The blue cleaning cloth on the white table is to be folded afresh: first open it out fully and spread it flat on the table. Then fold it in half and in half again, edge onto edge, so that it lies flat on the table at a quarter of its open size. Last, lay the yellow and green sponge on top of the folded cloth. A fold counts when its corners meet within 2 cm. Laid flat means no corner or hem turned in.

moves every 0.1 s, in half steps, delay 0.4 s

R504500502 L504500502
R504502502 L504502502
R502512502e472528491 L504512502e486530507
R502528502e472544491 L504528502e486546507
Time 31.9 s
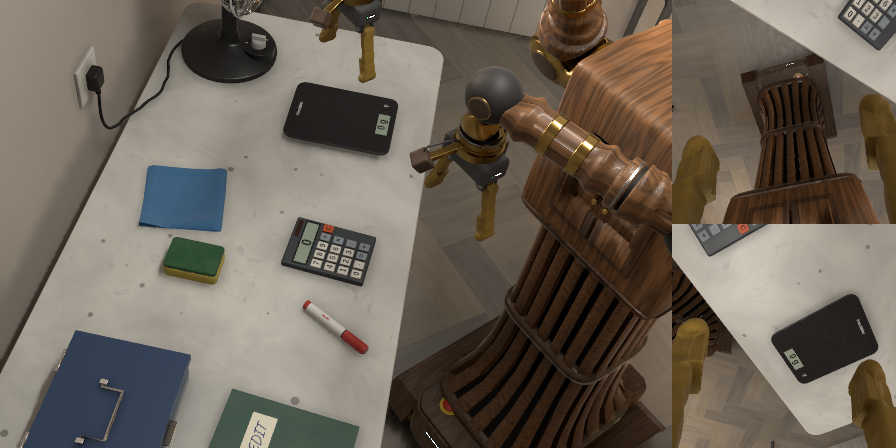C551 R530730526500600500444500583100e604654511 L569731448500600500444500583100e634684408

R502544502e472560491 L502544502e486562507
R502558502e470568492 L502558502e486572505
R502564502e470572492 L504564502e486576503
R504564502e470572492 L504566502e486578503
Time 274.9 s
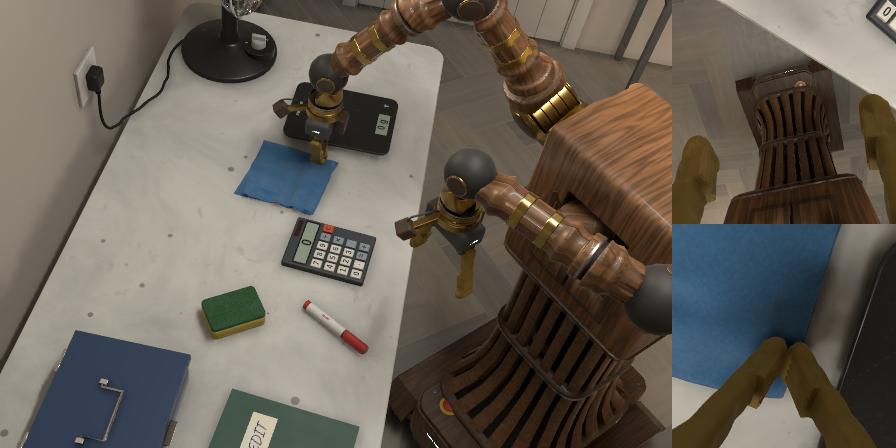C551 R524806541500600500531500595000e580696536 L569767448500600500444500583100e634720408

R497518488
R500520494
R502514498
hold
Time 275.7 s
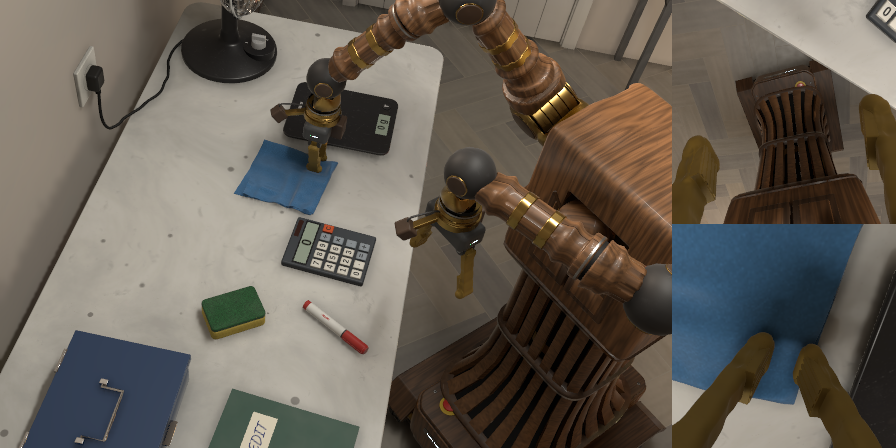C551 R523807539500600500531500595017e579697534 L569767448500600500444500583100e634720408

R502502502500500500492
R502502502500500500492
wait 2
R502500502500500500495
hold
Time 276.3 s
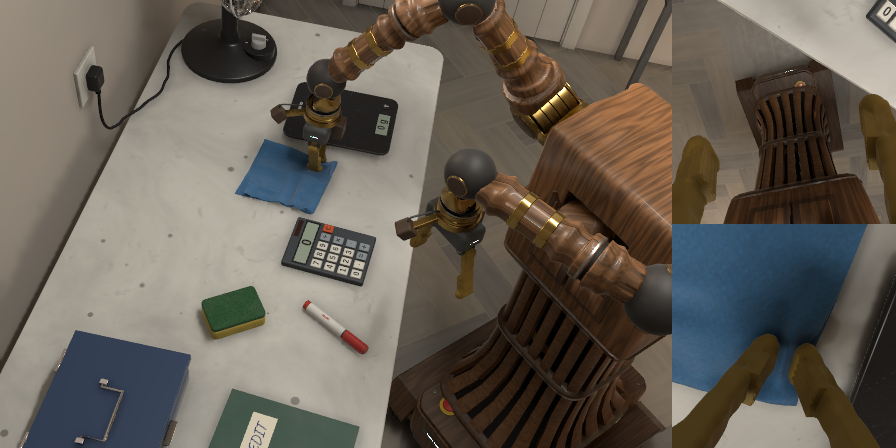C551 R523807539500600500531500595008e579697534 L569767448500600500444500583100e634720408

hold
hold
hold
hold
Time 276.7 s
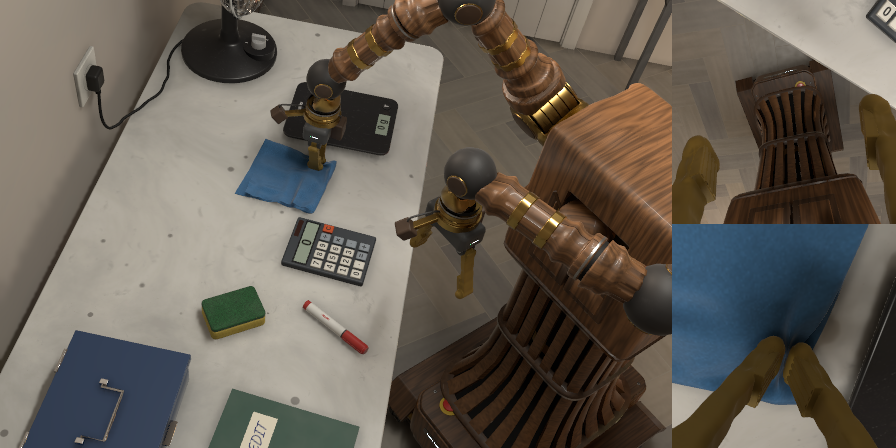C551 R523807539500600500531500595002e578697534 L569767448500600500444500583100e634720408

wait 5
R506490502
R508480502
R514472499
R516472497
R520478497
R524488497
R522502499
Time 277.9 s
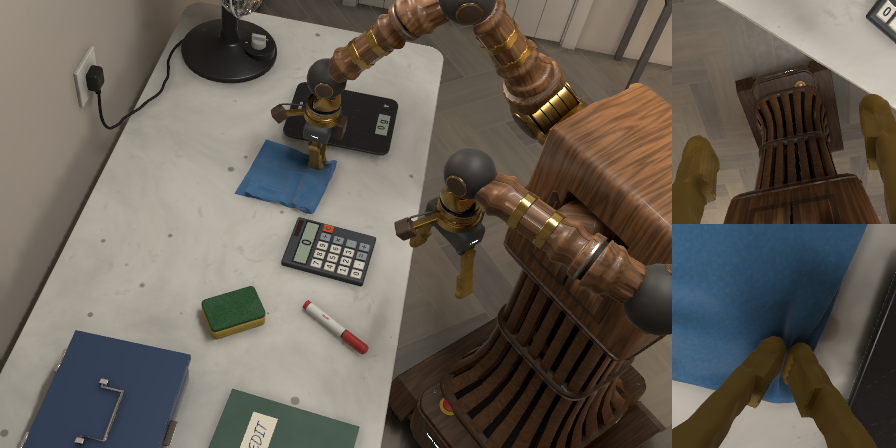C551 R524805539500600500531500595002e580696534 L569767448500600500444500583100e634720408

R514512501
R506518502
R500518504
hold
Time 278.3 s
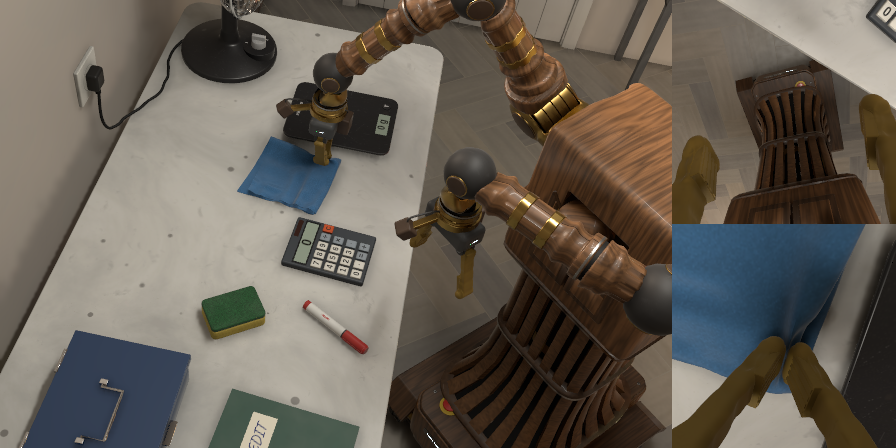C551 R527803538500600500531500595002e583693534 L569767448500600500444500583100e634720408

R500506502
R500502502
hold
hold
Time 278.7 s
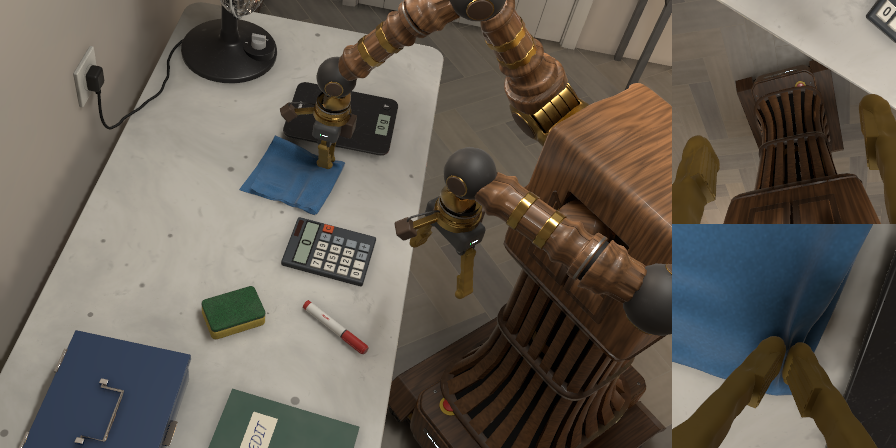C551 R528806538500600500531500595002e582694534 L569767448500600500444500583100e634720408

hold
R502498502
hold
hold
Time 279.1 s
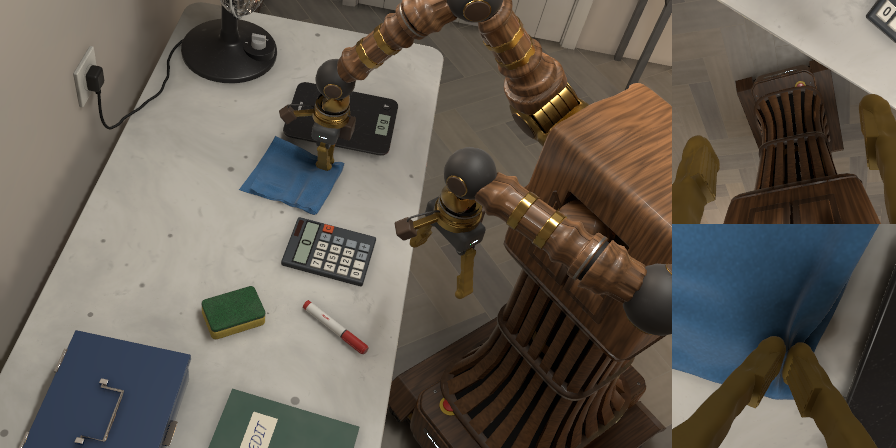C551 R527806538500600500531500595002e581695534 L569767448500600500444500583100e634720408

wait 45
R502502502
R502506502500500500510
R502506502500500500508
hold
hold
R502500502500500500509
hold
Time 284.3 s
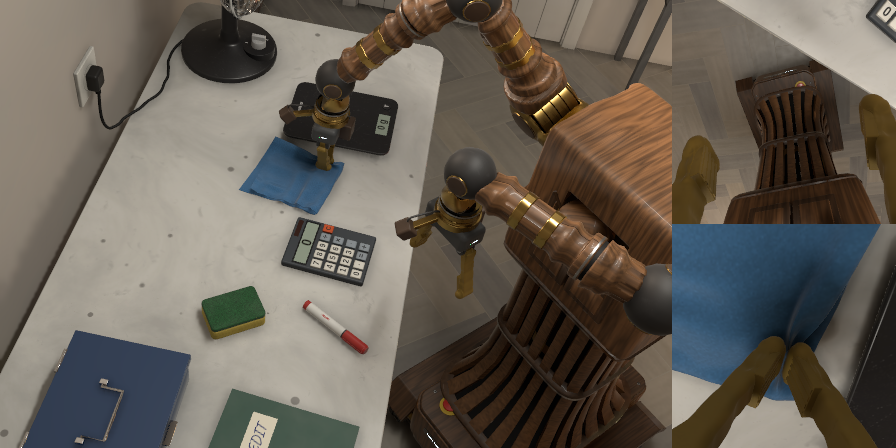C551 R527807538500600500531500595006e581695534 L569767448500600500444500583100e634720408

hold
hold
hold
hold
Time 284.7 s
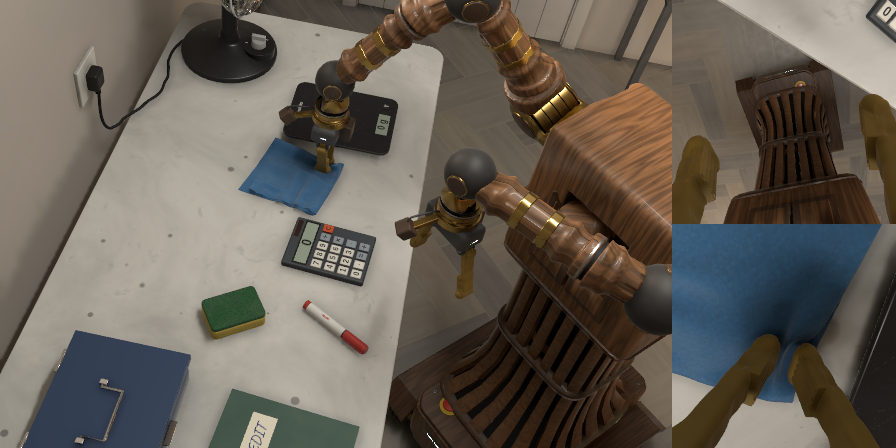C551 R527807538500600500531500595014e581695534 L569767448500600500444500583100e634720408

R502498502
R502482502
R502462502
R498446500
R494442496500504500500
R479454489500526500500
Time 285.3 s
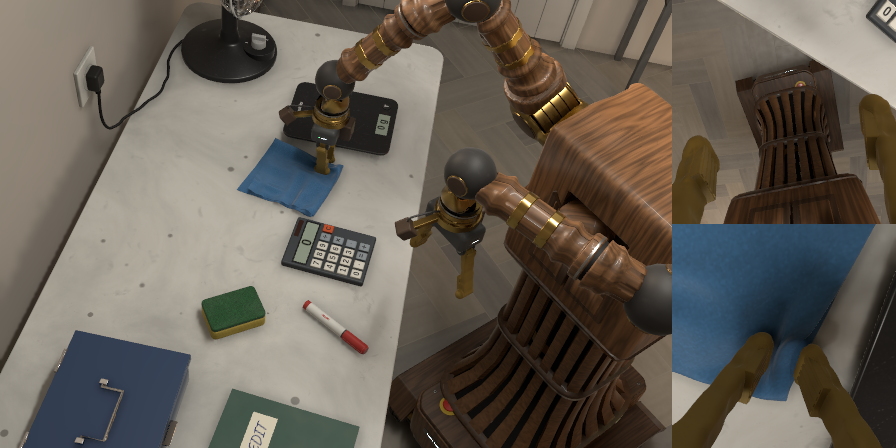C551 R527807538500600500531500595018e581695534 L569767448500600500444500583100e634720408

R467468482500550500503
R455484476500568500503
R446492471500578500500
R442498469500582500500
